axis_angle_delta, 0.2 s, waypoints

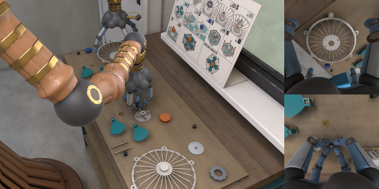R 576 -96 30, 0 0 -100, 71 71 0, 25, tips 0 -23 179, 22 0 179, 0 22 179, -22 0 179. L 650 293 89, 0 0 -100, 26 -97 -1, 195, tips 0 127 168, 126 0 168, 0 -126 168, -126 0 168. Base. Camera 230 -881 819, 33 68 -65, 90 -43 0

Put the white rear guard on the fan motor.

right position: 0.1 0.0 0.0; rotation: -0.27 -0.95 -0.17 0.1; gripper: 2.5; thumb: 0.0 0.0 0.0; index: 0.1 0.0 0.0; middle: 0.0 0.1 0.0; ring: -0.1 0.0 0.0
left position: 0.0 0.0 0.0; thumb: 0.0 0.0 0.0; index: 0.0 0.0 0.0; middle: 0.0 0.0 0.0; ring: 0.0 0.0 0.0
base: 0.0 0.0 0.0
